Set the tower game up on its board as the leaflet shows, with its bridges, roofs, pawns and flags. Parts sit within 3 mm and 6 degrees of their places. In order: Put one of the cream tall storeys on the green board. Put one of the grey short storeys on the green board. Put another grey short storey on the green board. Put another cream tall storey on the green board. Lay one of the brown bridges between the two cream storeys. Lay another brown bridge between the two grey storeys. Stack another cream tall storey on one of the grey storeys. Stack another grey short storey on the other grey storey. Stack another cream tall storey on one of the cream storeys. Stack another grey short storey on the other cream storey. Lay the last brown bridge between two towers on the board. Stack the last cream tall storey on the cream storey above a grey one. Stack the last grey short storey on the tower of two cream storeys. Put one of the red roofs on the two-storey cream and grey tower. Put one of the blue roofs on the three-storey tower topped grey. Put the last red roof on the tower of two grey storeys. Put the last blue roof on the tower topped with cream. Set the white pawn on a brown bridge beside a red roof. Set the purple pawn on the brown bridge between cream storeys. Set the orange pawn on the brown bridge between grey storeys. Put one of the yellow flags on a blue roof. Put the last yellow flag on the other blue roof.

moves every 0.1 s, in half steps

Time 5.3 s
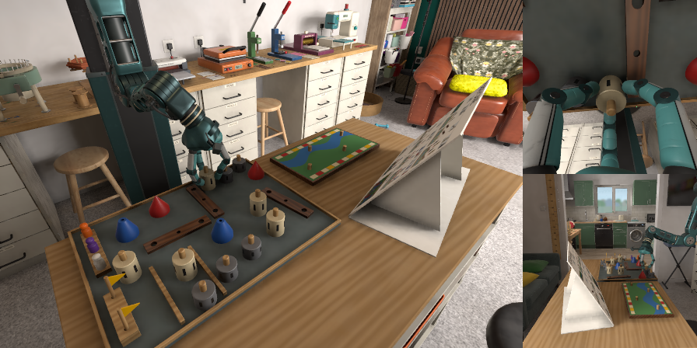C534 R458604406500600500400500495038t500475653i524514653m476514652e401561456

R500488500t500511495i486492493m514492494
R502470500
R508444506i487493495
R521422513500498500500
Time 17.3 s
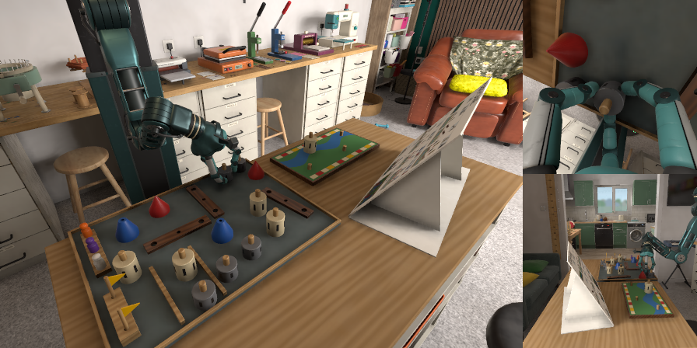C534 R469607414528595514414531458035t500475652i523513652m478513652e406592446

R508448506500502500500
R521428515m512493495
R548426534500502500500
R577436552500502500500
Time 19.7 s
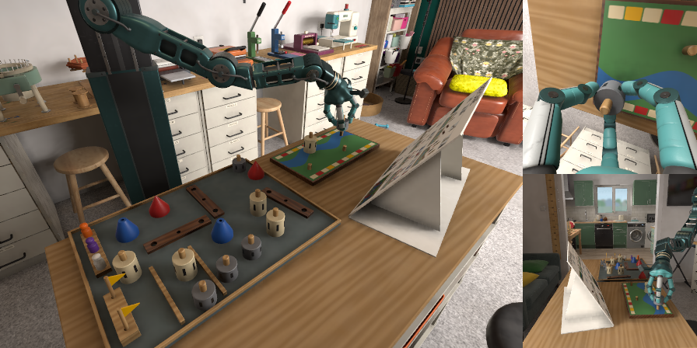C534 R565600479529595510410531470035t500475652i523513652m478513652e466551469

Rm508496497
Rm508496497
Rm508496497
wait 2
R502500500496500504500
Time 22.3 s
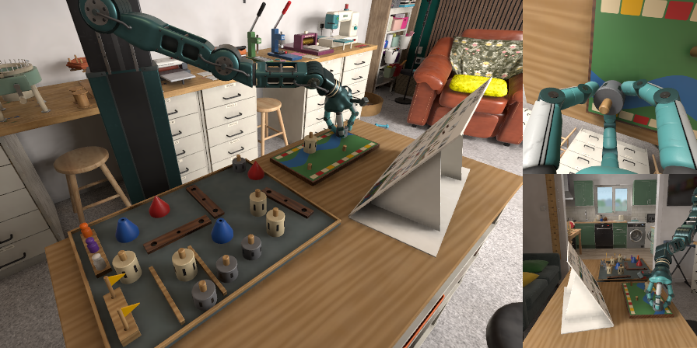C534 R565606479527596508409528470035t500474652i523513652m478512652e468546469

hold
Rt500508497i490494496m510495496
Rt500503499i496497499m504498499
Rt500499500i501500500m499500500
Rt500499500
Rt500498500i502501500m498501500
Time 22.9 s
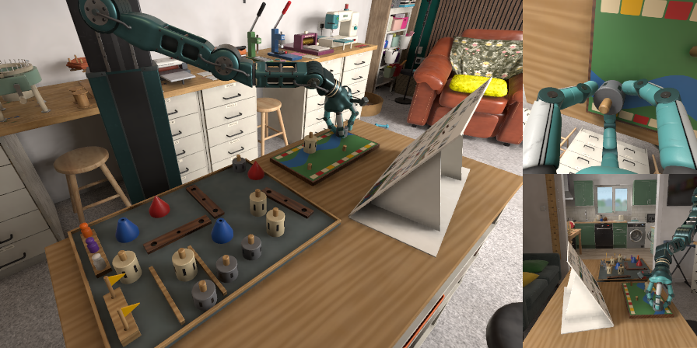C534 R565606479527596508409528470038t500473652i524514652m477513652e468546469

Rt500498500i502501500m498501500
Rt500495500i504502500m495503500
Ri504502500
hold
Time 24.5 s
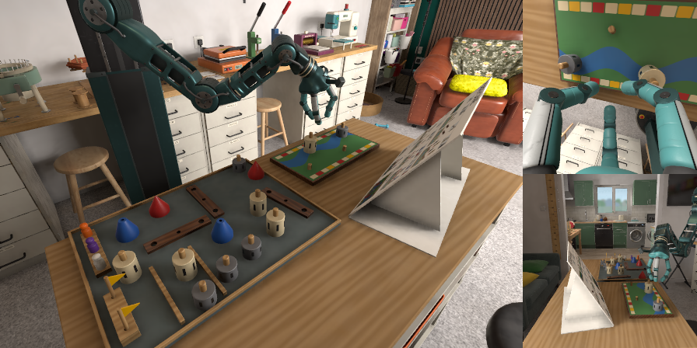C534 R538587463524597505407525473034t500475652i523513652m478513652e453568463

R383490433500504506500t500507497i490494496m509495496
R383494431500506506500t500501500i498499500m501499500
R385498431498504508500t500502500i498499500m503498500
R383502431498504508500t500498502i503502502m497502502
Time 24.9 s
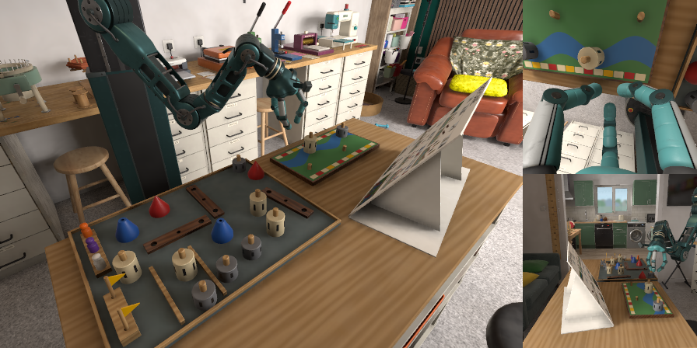C534 R513586449522598504405522477025t500479651i518510651m483510651e441579456

R383506431498504508500t500501500i498499500m502499500
R385510431500504508500t500499501i501501501m498501501
R389514433500504508500
R397520439500504508500
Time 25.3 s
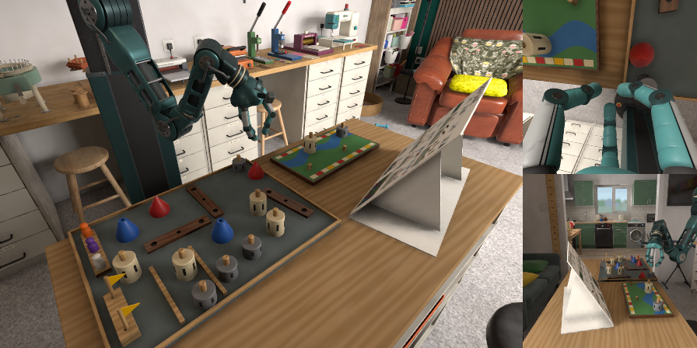C534 R488588434518598503404518480027t500478652i518511652m482511652e427586450

R414522450500504506500
R444522469
R473520483498500504500
R490514490
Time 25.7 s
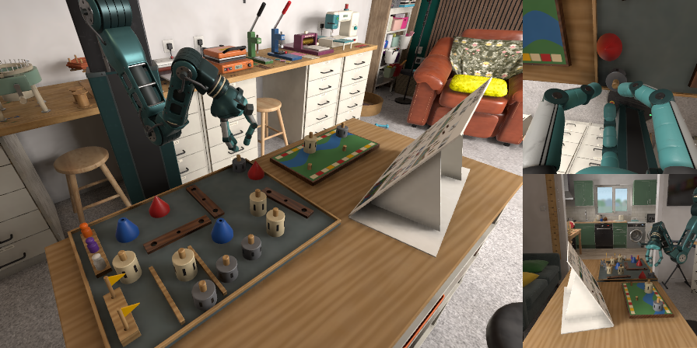C534 R478592428516599502403516481027t500478652i519511652m481511652e418589448

R496508494
hold
hold
R500502500
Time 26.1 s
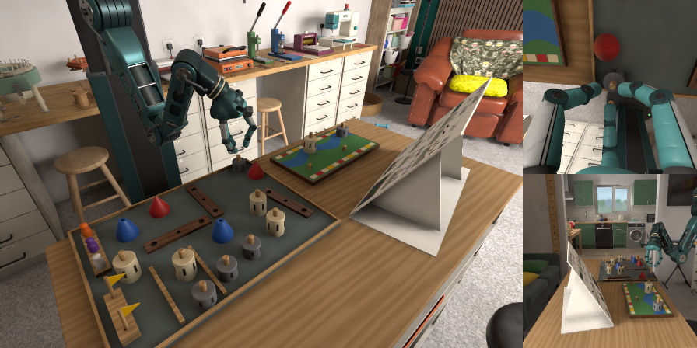C534 R477593428515599502403515481027t500478652i519511652m481511652e418589449

R500512500
R500522498502502500500
R500532498
R500538498t500503500i498499500m502499500
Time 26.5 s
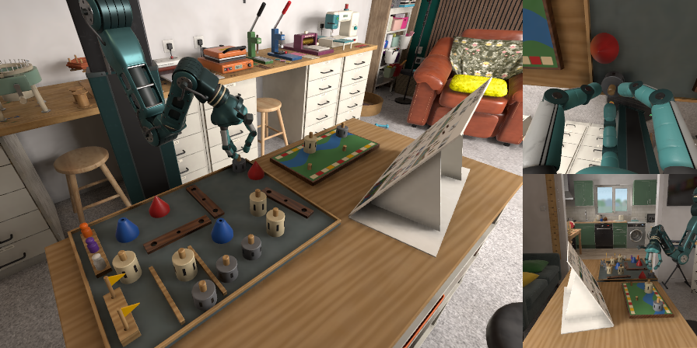C534 R477597427515599503403515482027t500478652i519511652m481511652e415591450

R500532500500500498500t500505500i496498500m504498500
R500522500t500505500
Rt500505500i496498500m504498500
R500504500t500505500i496498500m504498500
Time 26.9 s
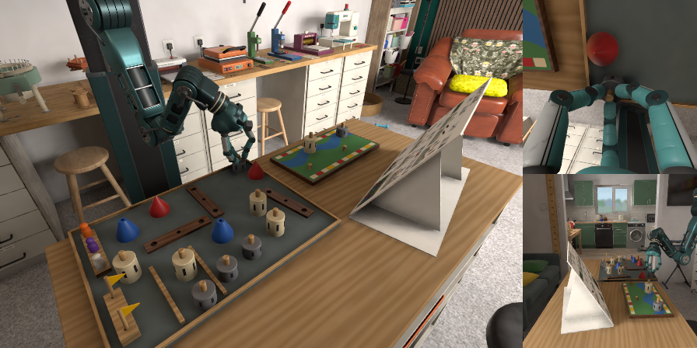C534 R477602427516599503403516482017t500484652i515508652m485509652e412592452

Rt500505500
Rt500505500i497498500m503498500
Rt500501500i497498501m503498501
Rt500499500i497498501m503498501
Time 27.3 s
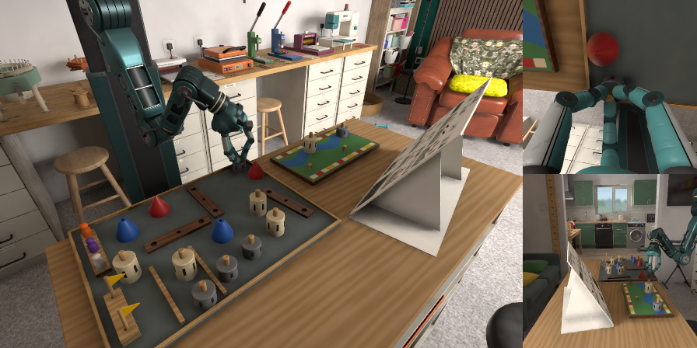C534 R477602427516599503403516482010t500487653i512507652m488507652e412592452

Rt500503499i499500500m501500500
Rt500507497i496497497m504497497
Rt500510495i492495494m508495494
Rt500510495i490494493m510494493
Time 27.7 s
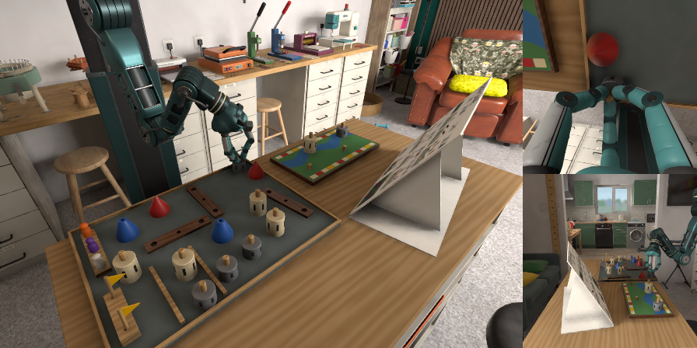C534 R478602427516599503403516482008t500488652i511506652m489506652e412592452

Ri490495495m510495495
hold
Ri491495495m509495495
R500500500
R500490500
R502472500
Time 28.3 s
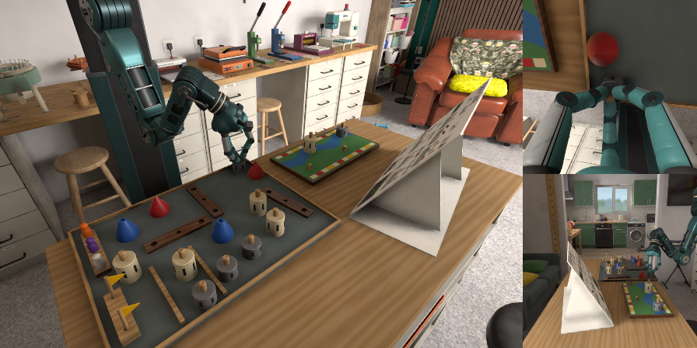C534 R477601427516599503403516482008t500489652i511506651m489506651e413592452

R514446503
R533430510
R563424517500502500500
R589430524500504502500
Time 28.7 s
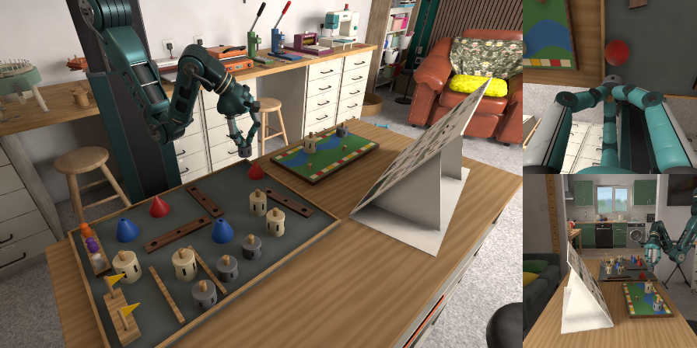C534 R484588429516599503403516483007t500489652i511506651m489506651e424586447

R606444531500504502500i490496495m510496495
R612460535500504500500i490496495m510496495
R618472535500506498500i490496495m510496495
R622480532500506498500i490496495m510496495
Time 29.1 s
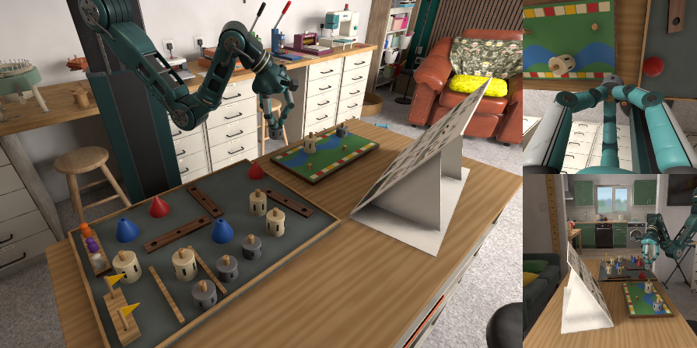C534 R508579436515599503402515486007t500489652i511506651m489506651e443575448

R622490532500506498500i490496495m510496495
R620500532498506498500i490496495m510496495
R620508532498506498500i490496495m510497495
R620514530i490497495m510497495
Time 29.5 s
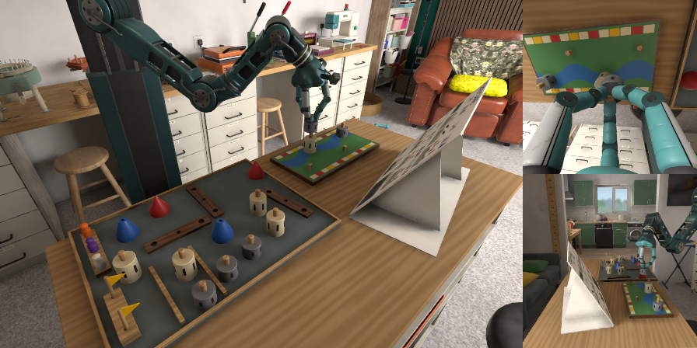C534 R534578443514599502401514491007t500489652i511506652m489506651e457562453

R609522529500504496500i490497495m510497495
R599532525500506496500i490497495m510497495
R583546522i490497495m510497495
R565560517i490497495m510497495
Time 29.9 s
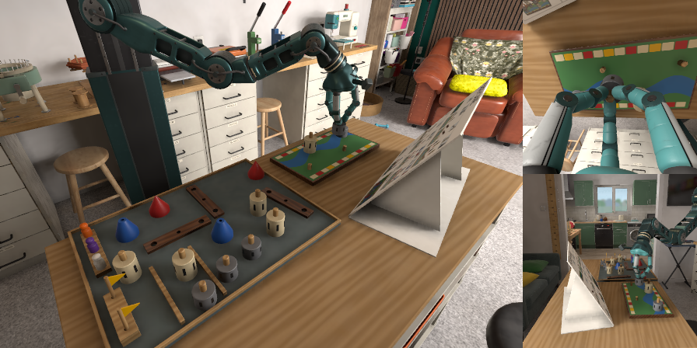C534 R556584450514599502401514493007t500489652i511506652m489506651e467546457

R541558510500502496500i490497495m510497495
R516540503i489497495m510497495
R504526498i489497495m510497495
R500516496i489497495m510497495
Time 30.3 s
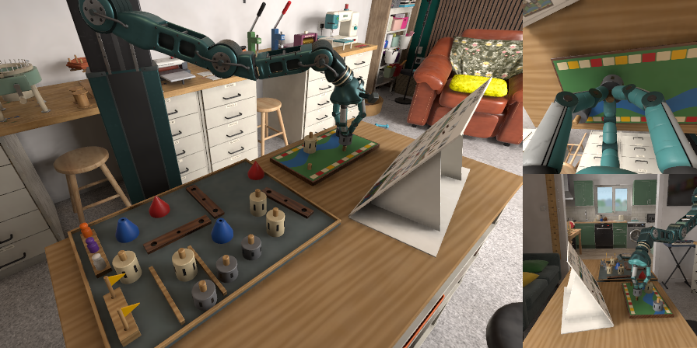C534 R561593451515599501401515494008t500489652i511506652m489506651e469541458

Ri489497495m510497495
Ri489497495m510498495
Ri489497495m510498495
Ri489497495m510498495
R500500500i489497494m510498495
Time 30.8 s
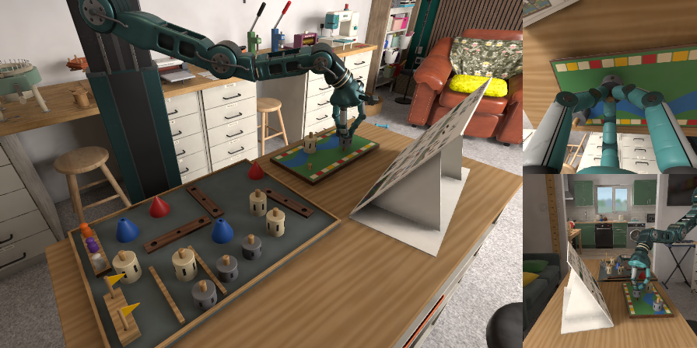C534 R561594451515599501401516494007t500489652i511506652m490506651e469542458

R500504500498500500500i489497494m510498495
R500506500i489497494m510498495
R500510502i489497495m511498495
R500510500i489497495m511498495
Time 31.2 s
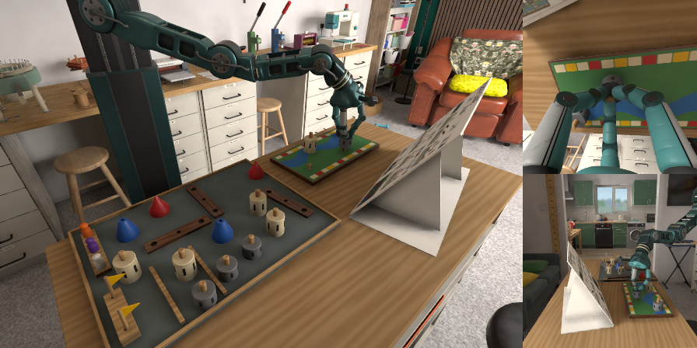C534 R561596451515599500401515494007t500489652i511506651m490506651e469542459

R500508500i489497495m511498495
R502508500i488497495m511498495
R502510502i488497494m511498495
R500510502i488497494m511498495
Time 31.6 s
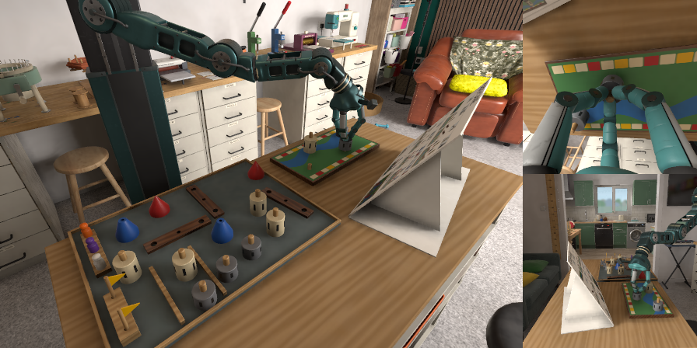C534 R561598451515599501401515494007t500489652i511506652m490506651e470541459

R500508502i488497494m511498495
R500508500i489498494m511498495
R502508500i489498495m511498495
R500510500i489498495m511498495
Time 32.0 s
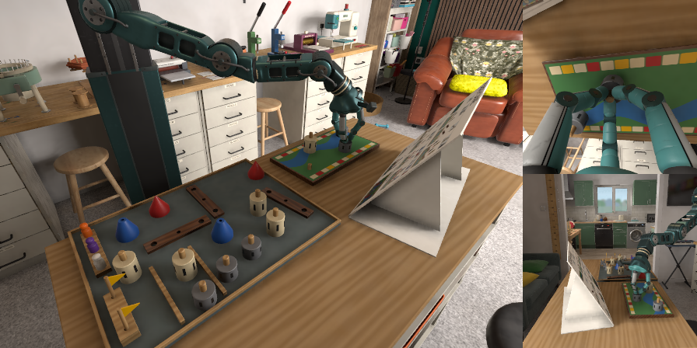C534 R561600451515599501401515494007t500489652i511506651m490506651e470540459

R500508500i489498495m511498495
R500500500i490499496m510499496
Ri490499496m510499496
Ri488498494m511499495
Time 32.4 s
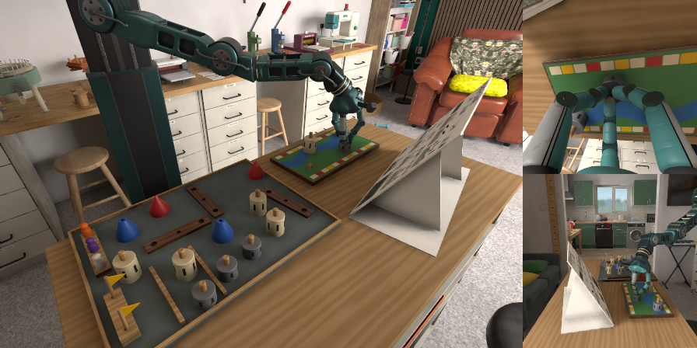C534 R562600451515599500401515494008t500489652i511506651m489506651e470540459

Rt500508496i489499495m511499495
Ri488498495m511499495
Ri488498495m511499495
Ri489497495m510498495
Rt500504498i494499498m505499498
Rt500499500i500500499m500500501
Ri501501500m499501500
Rt500498500i502501500m498501500
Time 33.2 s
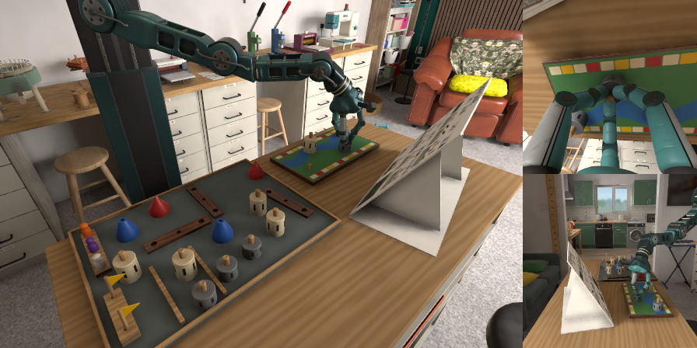C534 R561600451515599501401515494010t500487652i512507652m489507652e470540459

Rt500498500i502501500
Rt500497500i503502500m497502500
Rt500493500i507504501m493504501
Ri508505501m491505501
Rt500495500i508505501m491505501
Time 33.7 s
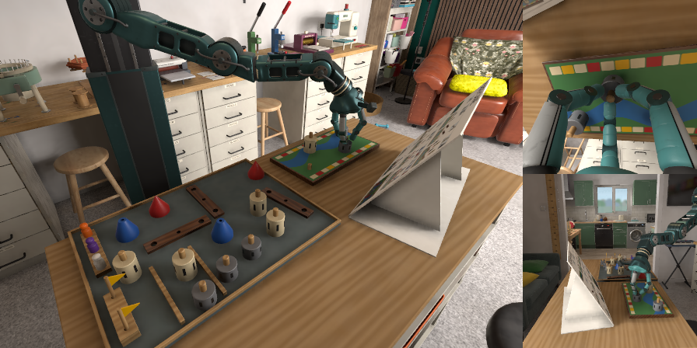C534 R562600451515599501401516494022t500481652i517510652m484509651e470540459

Ri507504501m492504501
R498494500
R500482500t500497500i506503501
R494468492t500492500i507504500m496502500
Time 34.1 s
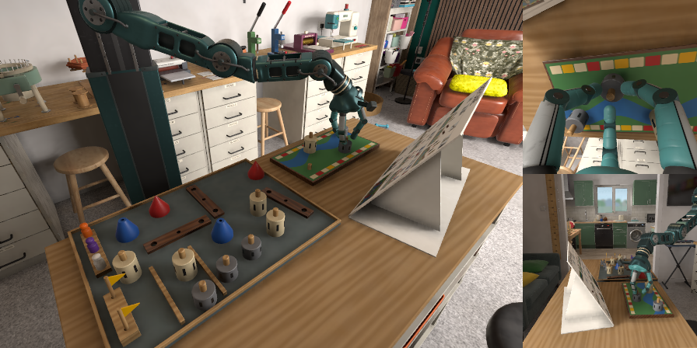C534 R561598451515599500401515494034t500479652i523513652m477513652e470541459

R481458479t500488500i507504500m494503500
R456464456500502504500i504502500
R435470433500500506500
R420476416500500506500
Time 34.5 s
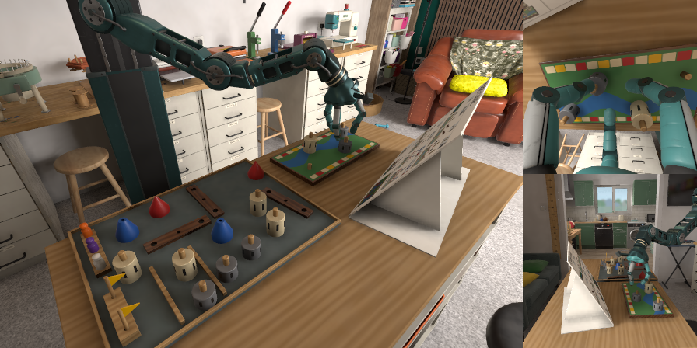C534 R553590443514599500401514494050t500467652i529517652m472516652e465551454

R411482406500500506500
R409486406500500508500
R412488408500500508500
R412490408500500508500
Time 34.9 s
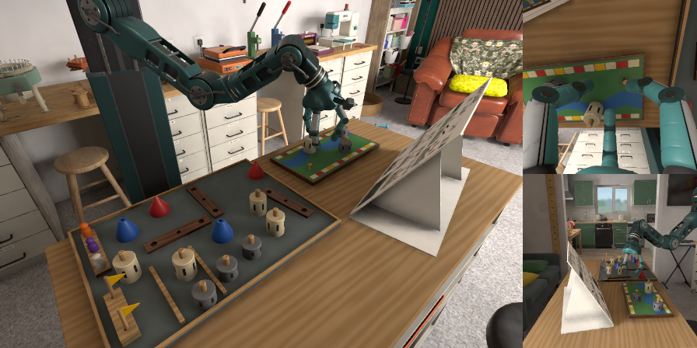C534 R534587423510599500401510495050t500467652i529517652m471517652e455560444

R411494406500500508500
R411498406500500508500
R411498406498500508500
R411502406498500508500
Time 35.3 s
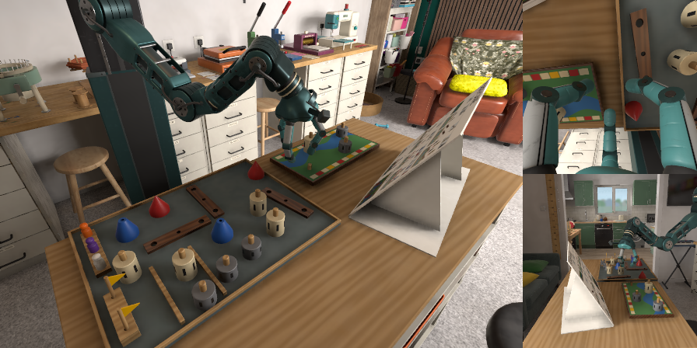C534 R515586403505600500400505495050t500467652i529517652m471517652e447564433

R411504406500500508500
R418508412500500506500
R428512423500500506500
R447516444
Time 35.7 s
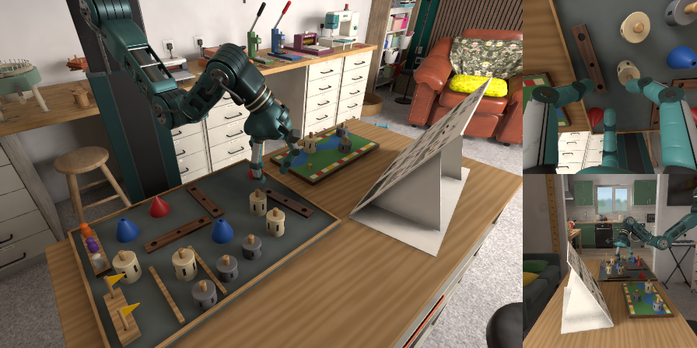C534 R497588384501600500400501495050t500467652i529517652m471517652e438564423

R473514469
R487512489
R496508494
R498504498
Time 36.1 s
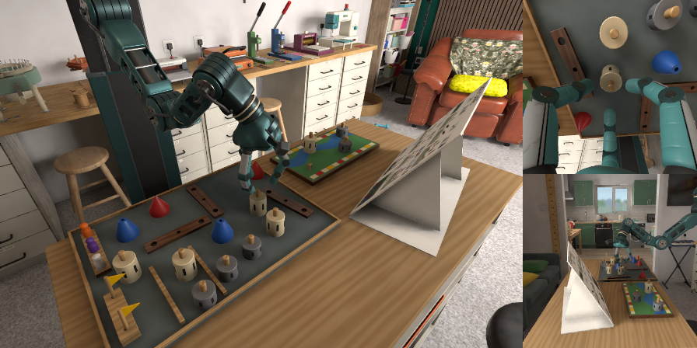C534 R493590380500600500400500494050t500467652i529517652m471517652e436565421

hold
hold
R500500500
hold
R500510500
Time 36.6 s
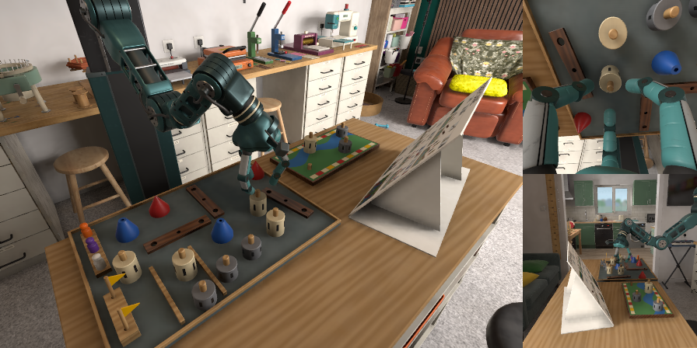C534 R493591380500600500400500495050t500467652i529517652m471517652e436565421

R500524500500500502500
R498542500
R500556500
R500552500t500505500i496498500m504498500
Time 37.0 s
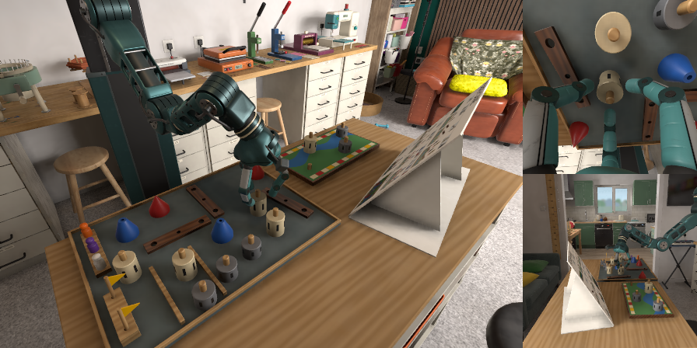C534 R493600380499600500400499495050t500467652i529517652m471517652e434568423

R500536500
R500518500t500505500i496498500m504498500
Rt500505500i496498500m504498500
Rt500505500i496498500m504498500
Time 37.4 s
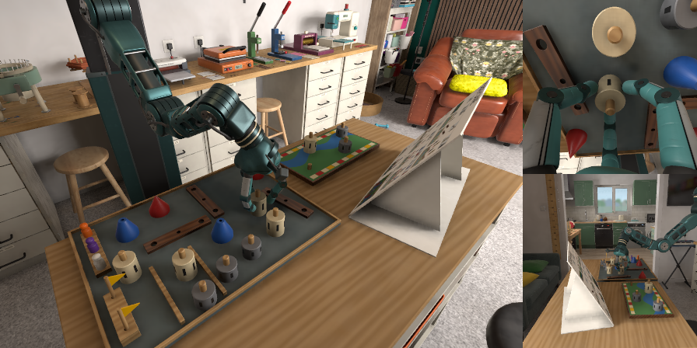C534 R493604380499600500400499495039t500473653i524514652m476514652e433569424

Rt500505500i496498500m504498500
Rt500501500i499499500m501499500
Rt500505498i494496497m506496497
Rt500509496i488493495m511494495
R500492500t500512495i486492493m514492493
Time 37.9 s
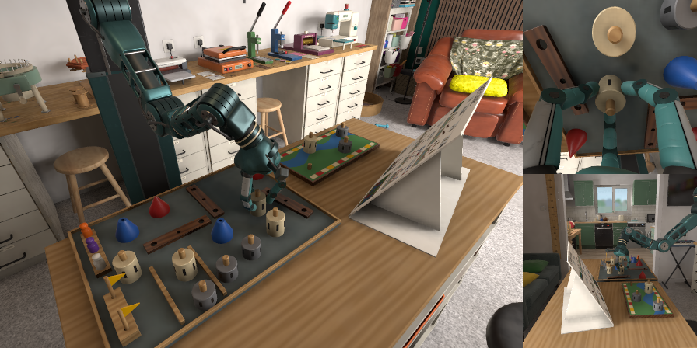C534 R493604380499600500400499495035t500475652i523513652m477513652e433569424

R502478502
R515464515t500510496
R532456539
R555456563
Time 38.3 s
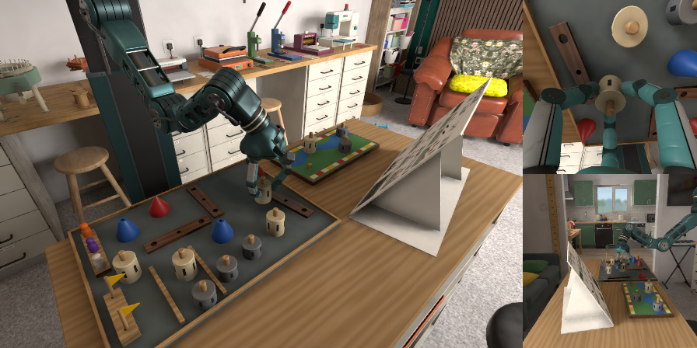C534 R497596385500600500400500495035t500475652i523513652m478513652e436568425

R572462585
R581472596
R585476600
R585482598
